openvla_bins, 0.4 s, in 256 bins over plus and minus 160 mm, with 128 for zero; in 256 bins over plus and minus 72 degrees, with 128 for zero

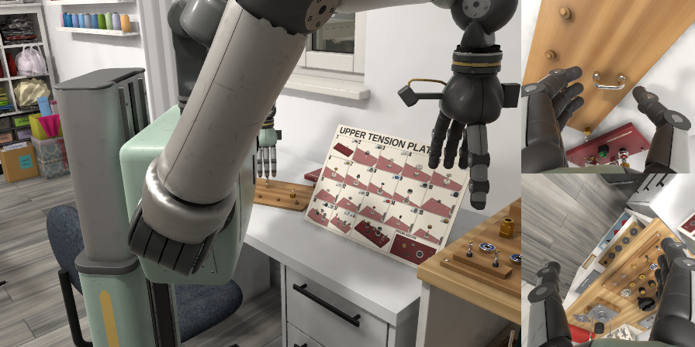R 289 3 674, 4 93 35, 11 -35 93, 126, tips 0 -75 145, 23 74 147, 0 74 147, -23 74 147. L 20 -18 1609, 4 94 35, -2 -35 94, 66, tips 0 43 145, 23 -41 146, 0 -41 147, -23 -41 147. Base. Camera 629, -4 -93 -35

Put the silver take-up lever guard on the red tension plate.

128 128 128 128 128 128 255 128 128 128 128 128 128 128 128 128 128 128 128 129 140 134 126 128 127 133 128 128 128 128 128 128 128 128 128 128 128 128 128 128 128
